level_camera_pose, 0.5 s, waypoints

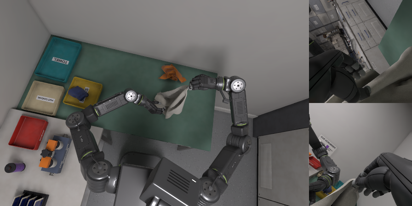R 259 760 324, -64 77 3, -76 -64 9, 0, tips 17 40 105, 13 51 107, 4 37 104, -11 39 102, -24 40 92. L 145 980 294, 83 43 35, -36 -6 93, 22, tips 13 -24 103, 18 -58 105, 4 -59 105, -10 -61 102, -23 -63 92. Base. Camera 1213, 10 95 30, 99 -11 0
R565690331436577503424436509000t500500500i500500500m500500500r500500500l500500500 L536745324583543535464494593022t500500500i500500500m500500500r500500500l500500500 B500500500

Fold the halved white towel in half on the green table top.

Rt498523490i503480493m500496498r500501500l500501500 L543747320590536524480486597030t500506501i500497501m500499500
